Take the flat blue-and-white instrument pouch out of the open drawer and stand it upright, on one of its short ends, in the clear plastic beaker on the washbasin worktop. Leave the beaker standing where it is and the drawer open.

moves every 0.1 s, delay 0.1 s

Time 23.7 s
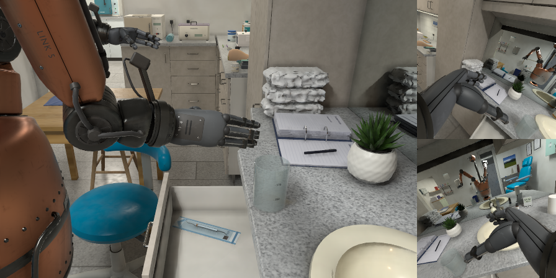C525 R509554377541537583590498457081t513490603i518589604m503589605r489590602e447470327 L455541505580534451447506416081t513510603i518411604m503411605r489410602e393462474

hold
Lm500501500
Li498500500m500516499r500509501
Li496500500m500537488r500536496
Li496500500m501548468r502554473
Li497500500m502537463r502546457
Lm502517472r502523461
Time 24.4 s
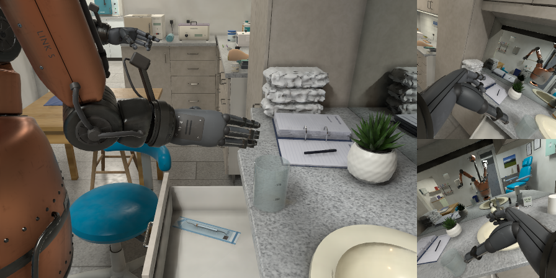C525 R509554377541537583590498457081t513490603i518589604m503589605r489590602e447470327 L455541504580534451447506416065t513510603i514411604m504454586r490456589e393462474

hold
Lm500502494
Lm500500496r500499496
R500502500 L500502500r500499496
R500507500e500507500 L500507500e500507500
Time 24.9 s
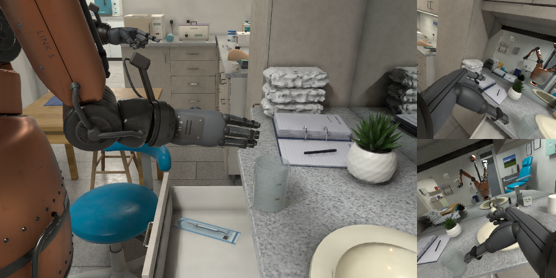C525 R509554377541537583590498457081t513490603i518589604m503589605r489590602e447470327 L455541504580534451447506416061t513511603i513411604m505463563r491466557e393462474

R500514500e499514500 L500514500m500500499e500515499
R500520500e500520500 L500520500e500520500
R500524500e503523500 L500524500e501523503
R500524500e503524500 L499524500e501523503
R500521500e501521500 L500521500e500521501
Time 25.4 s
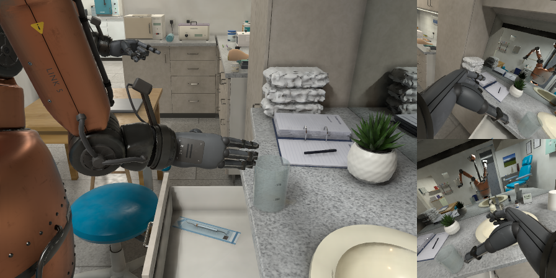C525 R509566377541537583590498456081t513490603i518589604m503589605r489590602e448482327 L455553505580534451447506416061t513511603i513411604m505463562r491466555e393473475

R499519500e500519500 L500519499e500519500
R499519499e500519500 L499519499e500519500
R500519500e500519500 L499519500e500520500
R500518500e499519500 L500519500e500519499
R500519500e499519500 L500519500e500520499
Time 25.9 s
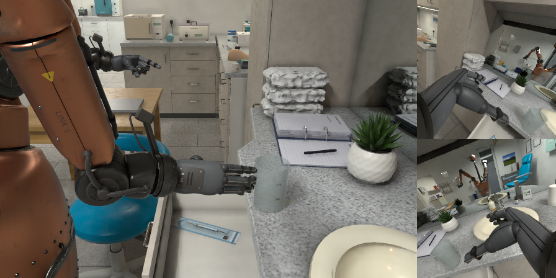C525 R509577377541537583590498457081t513490603i518589604m503589605r489590602e448492327 L455564505580534451447506416061t513511603i513411604m505463562r491466555e393484475

R499520500e500520500 L500519500e500520499
R499520500e500520500 L500520500e500520500
R500517500e498518500 L500518500e499519498
R500511500e495513499 L500512500e498514495
hold
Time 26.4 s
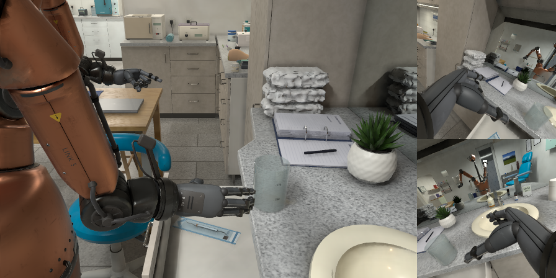C525 R509586377541538583590498457081t513490603i518589604m503589605r489590602e447502327 L455573505580534451447506416061t513511603i513411604m505463562r491466555e393494474

R500500499
hold
R500502500
hold
L500502500t500495501i500505501
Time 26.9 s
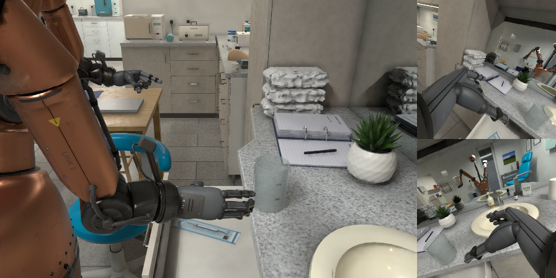C525 R509587377541537583590498457081t513490603i518589604m503589605r489590602e447503327 L455573505580534451447506416061t513511603i513411604m505463562r491466555e393494474

L505512500498501504500t500490499i499511497
L511523501496503508500t500490497i500508499
L516533501494504511500i500507495
L519540500494504513500t500495497i500502499
L520542497495504514500t500491501i500510499m500500499r500500499
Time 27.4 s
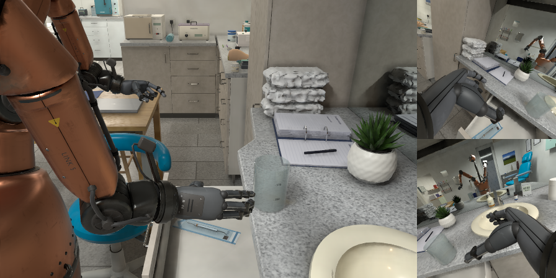C525 R509587377541537583590498457081t513490603i518589604m503589605r489590602e447503327 L462588505572542444442491419043t513499601i513423601m505463562r491466555e398500480

L521544495495505515500t500499499i500500498m500500501r501500500
L521545494496505515500t500497499i500503500m500501500
L521545494497504515500t501491498i501508500m500500498r500500498
L521544492498504515500t500502498i500498499m500500499r500500501
L521543491500504515500t500499500i500502499r499500500
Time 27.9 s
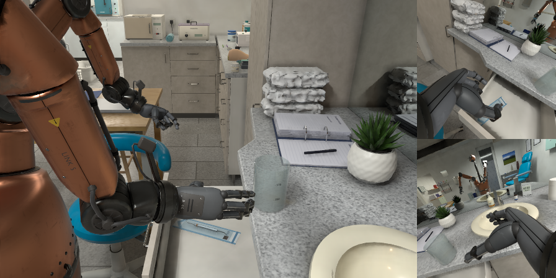C525 R509587377541537583590498457081t513490603i518589604m503589605r489590602e447503327 L473613501553555435441468426031t513491600i513431601m505464561r492466554e411513487

L521544490502503515500t500495500i500505498m500500498r500499498
L521544489503503515500t499504499i499496499m500500501r500500501
L521544488503503515500r500500501
L520543488505503515500t499507498i500492499
L520543487507503514500t500503499
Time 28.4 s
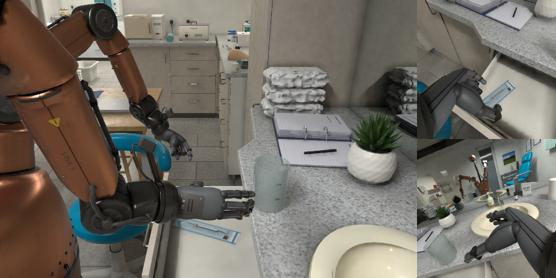C525 R509587377541537583590498457081t513490603i518589604m503589605r489590602e447503327 L484638495530570435447456427039t512496599i512425599m505464562r492466555e427527487

L521543486508502513500
L521543487510502513500
L520541488512502513500
L517537488512501511500e518531491
L515532490512500508500e506532502
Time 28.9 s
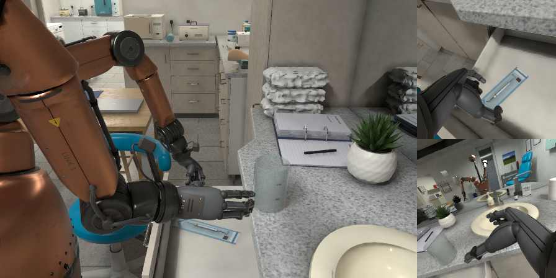C525 R509587377541537583590498457081t513490603i518589604m503589605r489590602e447503327 L494662488509585449455458421041t513497598i513424599m505464562r491466555e444544479

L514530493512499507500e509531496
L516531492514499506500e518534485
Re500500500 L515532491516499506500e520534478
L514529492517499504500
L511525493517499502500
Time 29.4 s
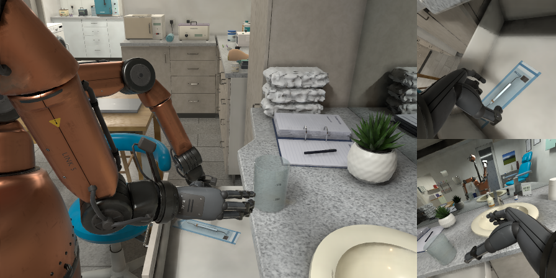C525 R509587377541537583590498456081t513490603i518589604m503589605r489590602e447503327 L501679484499597474461476411041t513497598i513424599m505464562r491466555e452562471

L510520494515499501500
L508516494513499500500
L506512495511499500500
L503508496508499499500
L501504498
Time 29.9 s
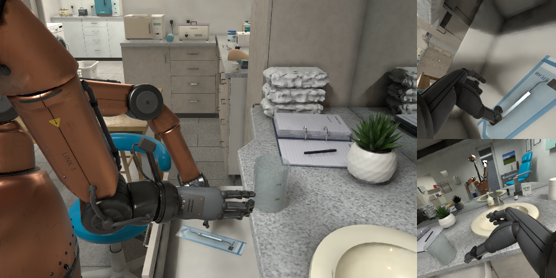C525 R509587377541537583590498457081t513490603i518589604m503589605r489590602e447503327 L505688482499600496463496407041t513497598i513424599m505464562r491466555e457573460

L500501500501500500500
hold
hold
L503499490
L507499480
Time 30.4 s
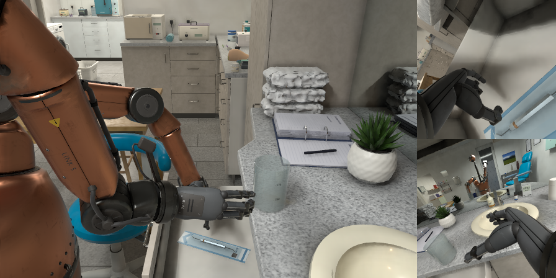C525 R509587377541537583590498457081t513490603i518589604m503589605r489590602e447503327 L505688481499600497463497407041t513497598i513424599m505464562r491466555e458574459

L509499475
L509499475
L508498477
L506499480
L504499488
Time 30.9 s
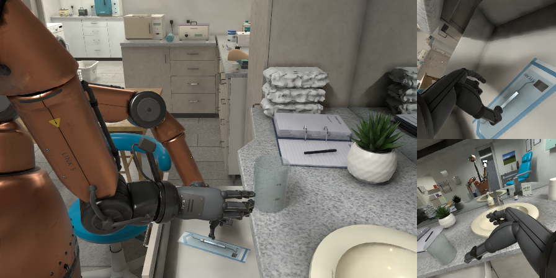C525 R509587377541537583590498457081t513490603i518589604m503589605r489590602e447503327 L510688468499600497463497407041t513497598i513424599m505464562r491466555e461574452

hold
hold
hold
L502503494
L504507488
L504510484
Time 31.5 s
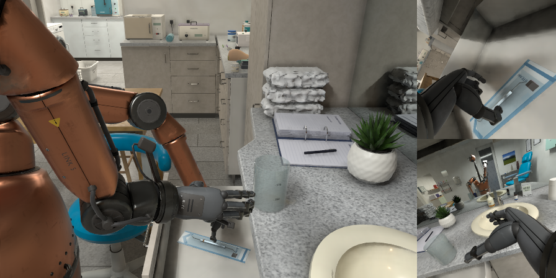C525 R509587377541537583590498457081t513490603i518589604m503589605r489590602e447503327 L511689465499600497463497407041t513497598i513424599m505464562r491466555e461577450

L504511485
L502513490
L501514495
L500513498
L500510499
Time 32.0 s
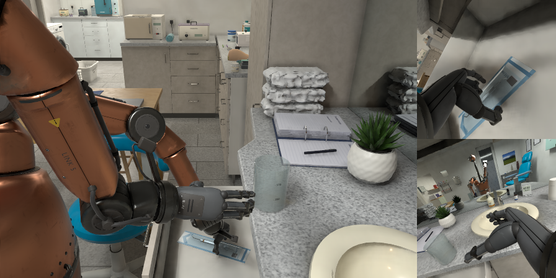C525 R509587377541537583590498457081t513490603i518589604m503589605r489590602e447503327 L512696460498600497463497407041t513497598i513424599m505464562r491466555e460585445

L500505500
Li500499501
hold
hold
L499500499i500498502
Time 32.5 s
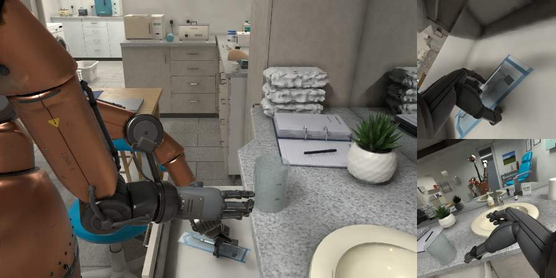C525 R509587377541537583590498457081t513490603i518589604m503589605r489590602e447503327 L512697460499600498463498407040t512497598i512425598m505464562r491466555e460586444

L499497500i501498502
L500497502i501498501
L500499503
L500504502i500500499
L500507500i500501499
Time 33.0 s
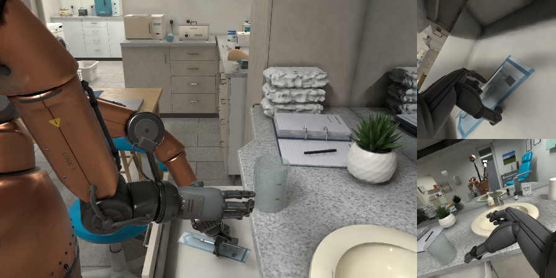C525 R509587377541537583590498457081t513490603i518589604m503589605r489590602e447503327 L512697461498600497463497407041t513497598i513423599m505464562r491466555e460586445

L500505499
L499504499
Li500501501
hold
Lt500497497i500505496
L498505499t500495494i500506494
L499506499i501506494
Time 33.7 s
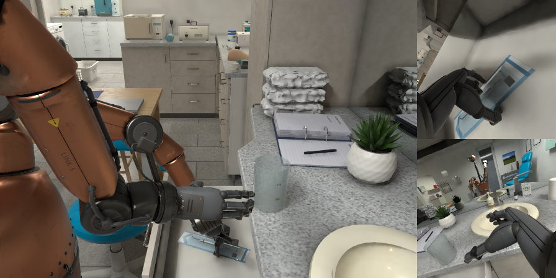C525 R509587377541537583590498457081t513490603i518589604m503589605r489590602e447503327 L513697461499600498463498407040t513497598i512424598m505464562r491466555e459587444

Lt500496495i500502499
L499502500t501498502i501504501
Lt500495503i501509501m500500498r500500498
Lt500491503i501512500m500500497
Lt500489501r500500497
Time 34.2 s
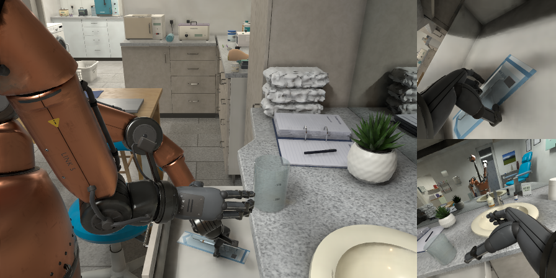C525 R509586377541537583590498457081t513490603i518589604m503589605r489590602e447503327 L513698461499600497463497407037t513495595i512428594m505463561r491466554e459588444

Lt500489499i501511498m500500497
L499502499500500499500m500500497r500500498
L499497499499500496500r500500498
L498492500497501493500
L498488501497501492500m500500497r500500498
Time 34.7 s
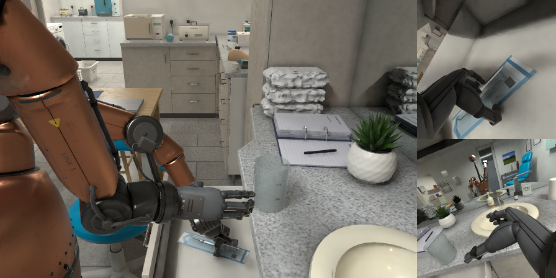C525 R509587377541537583590498457081t513490603i518589604m503589605r489590602e447503327 L513698460501600496463497407035t513494595i512429594m505463557r491466551e459587445

L497487501497500492500
L497485501496499490500r500499498
L497485501495500489500
L498490500497500493500m500499498r500499498
hold
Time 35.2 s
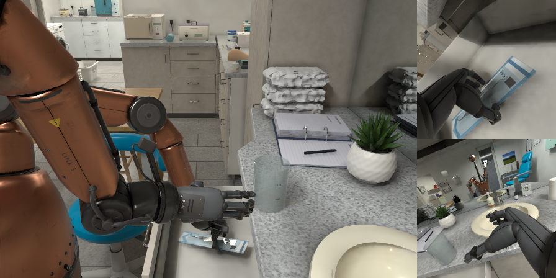C525 R509587377541537583590498457081t513490603i518589604m503589605r489590602e447503327 L512690460520597488462497408032t512492595i513431594m505463554r491465549e461575452

hold
hold
L498492501497500494500t501491499r500499499
L496484502495500489500
L495481501494500486500
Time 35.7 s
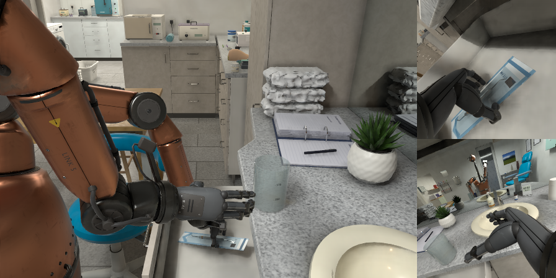C525 R509587377541537583590498457081t513490603i518589604m503589605r489590602e447503327 L512687461527595486462497408032t513491595i513432593m505462552r491464547e459572456

L495481500494500484500
L495480500493500484500
L495480501493501484500
L494480501493501483500
L495480500493500483500
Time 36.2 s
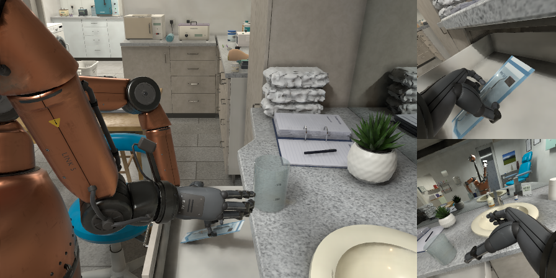C525 R509587377541537583590498457081t513490603i518589604m503589605r489590602e447503327 L510677461551583476461497408031t513491595i513432593m505462552r491464547e454569468

L495482500493500484500
L495483500493500484500
L495482500493500483500
L495480500493501483500
L495473500493501483500
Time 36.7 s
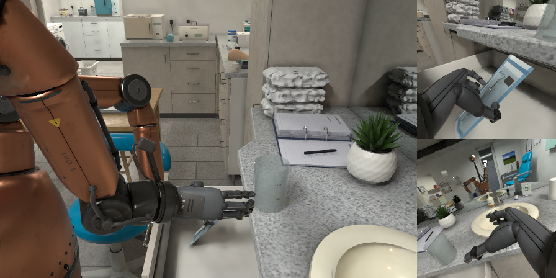C525 R509587377541537583590498457081t513490603i518589604m503589605r489590602e447503327 L508664460576556466460498408031t513490595i513432593m505462552r491464547e443572480

L495464500493500483500
L495458500493500484500t500493499
L495456500493500485500
L496454500494500486500
L497453500496500487500
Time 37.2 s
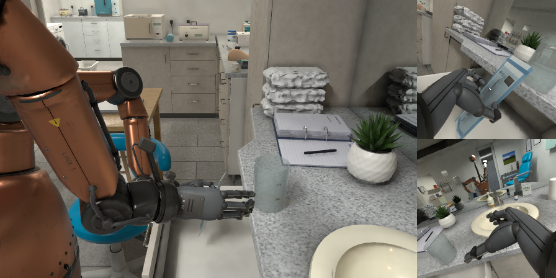C525 R509587377541537583590498457081t513490603i518589604m503589605r489590602e447503327 L506642461588526461460499408031t513490595i513432593m505462552r491464547e436565487

L497452500496500490500
L497452500497500492500
L498451499498500494500
L500451499498500495500
L504451498498500495500
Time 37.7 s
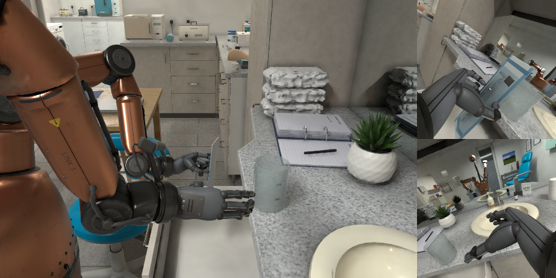C525 R509587377541537583590498457081t513490603i518589604m503589605r489590602e447503327 L505614460591510460460500408031t513490595i513432593m505462552r491464547e432547490

L508452496498500496500
L513454495499500497500
L517455494499500497500
L521456492499500497500
L524458491
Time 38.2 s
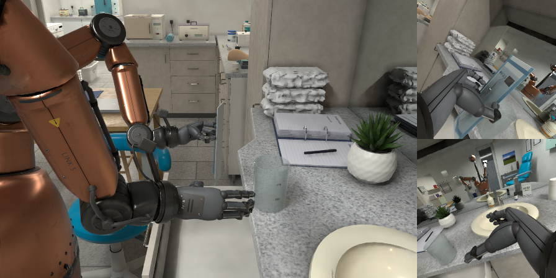C525 R509587377541537583590498457081t513490603i518589604m503589605r489590602e447503327 L511588458592503460460500408031t513490595i513432593m505462552r491464547e429528486

L527459491500500499500
L530462490499500499500
L534467488499500499500
L537473487500500499500
L537484487
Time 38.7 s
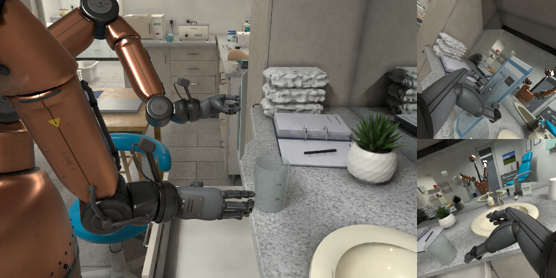C525 R509587377541537583590498457081t513490603i518589604m503589605r489590602e447503327 L528568452591500459459500409031t513490595i513432593m505462552r491464547e433518478

L535496488
L530501489
L523502491
L512501495
L503500499
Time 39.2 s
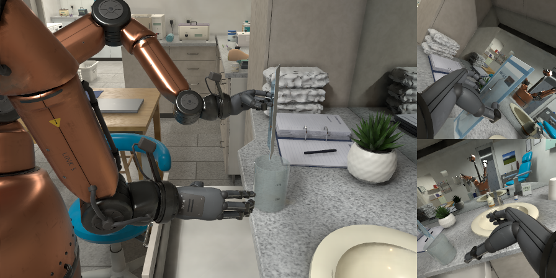C525 R509587377541537583590498457081t513490603i518589604m503589605r489590602e447503327 L544566447591500460460500409031t513490595i513432593m505462552r491464547e441523473

hold
hold
L502511501499500502500
L503522501498500503500
L504529500499500503500
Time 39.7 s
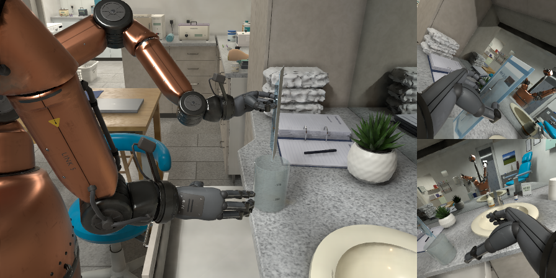C525 R509587377541537583590498457081t513490603i518589604m503589605r489590602e447503327 L546570447591502460460498409031t513490595i513432593m505462552r491464547e443526473

L504532499501500503500
L503534498501500503500
L503534499501500503500
L503534498501501503500
L504532498501500503500
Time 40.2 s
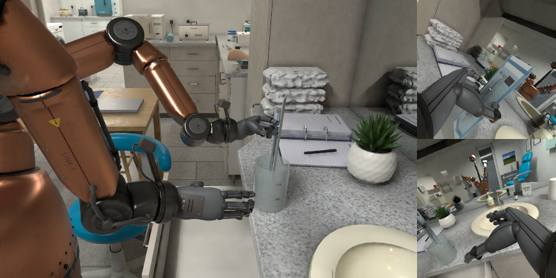C525 R509587377541537583590498457081t513490603i518589604m503589605r489590602e447503327 L548588446591507460460497409031t513490595i513432593m505462552r491464547e448539473

L503528498501500503500
L502525498501500502500
L502519499501500502500
L502514499
L501507500
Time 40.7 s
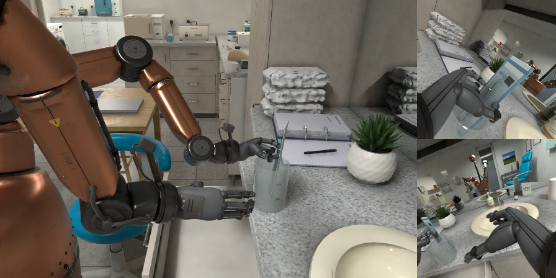C525 R509587377541537583590498457081t513490603i518589604m503589605r489590602e447503327 L550602445591512460460497409031t513490595i513432593m505462552r491464547e452547471

L500502500
Lt499505497i499494500m500501510r500502510
Li499492500r500502511
Lt500507498r500502511
Lt500503499r500500506
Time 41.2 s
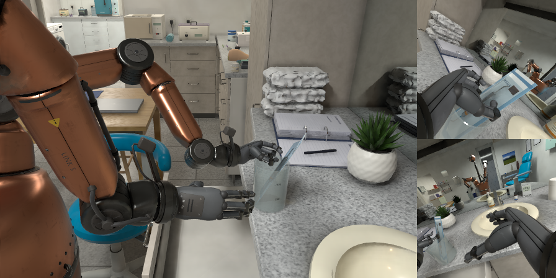C525 R509587377541537583590498457081t513490603i518589604m503589605r489590602e447503327 L550603445591512460460497409029t512490592i513432592m505464561r492466555e452547471

hold
hold
Lr500500501
L498499501t500504505i500493508
L492493504t501508510i500487513
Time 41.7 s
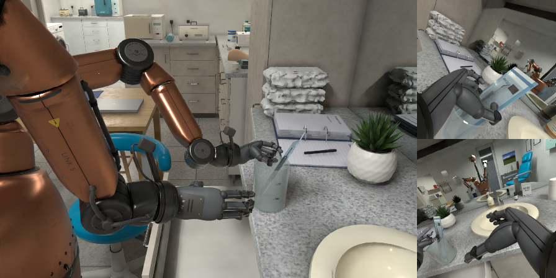C525 R509587377541537583590498457081t513490603i518589604m503589605r489590602e447503327 L550603445591512460460497409032t513491592i513430592m505463562r492467560e452547471

L486486506t501512512i500490512
L478482505t502509508r500500496
L470482504t500506504i501499501
L465483503t499502501
L464484502
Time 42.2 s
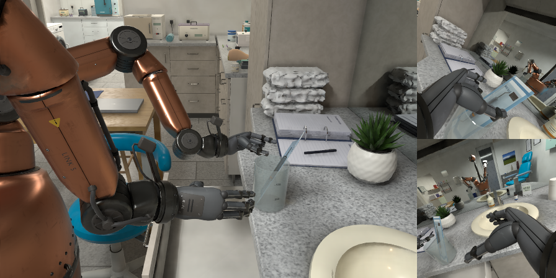C525 R509587377541537583590498457081t513490603i518589604m503589605r489590602e447503327 L538596448591512460460497409052t514505605i513417606m505463562r492466557e444536476

L466486500r500500499e482483511
L470488500
L475490501
L481493500
L490497500
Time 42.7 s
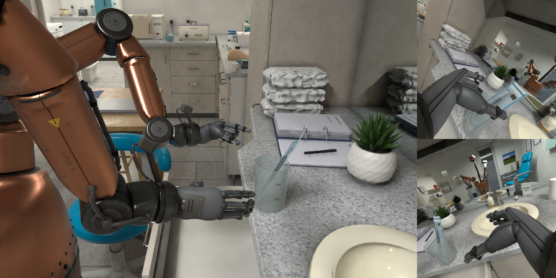C525 R509587377541537583590498457081t513490603i518589604m503589605r489590602e447503327 L522589448591512460460497409052t513505605i513416605m505463562r492467555e436528480

L497499500
hold
hold
hold
hold
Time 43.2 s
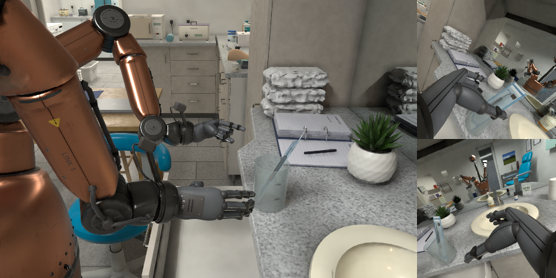C525 R509587377541537583590498457081t513490603i518589604m503589605r489590602e447503327 L520589448591512459460497409052t513505605i513416605m505463562r492467555e436528480

hold
hold
hold
hold
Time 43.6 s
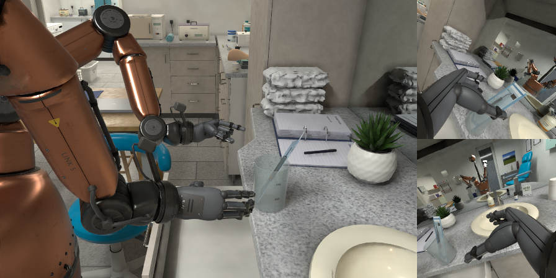C525 R509587377541537583590498457081t513490603i518589604m503589605r489590602e447503327 L520589448591512459459497409052t513505605i513416605m505463562r492467555e436528480

hold
hold
hold
hold
L500499500
done
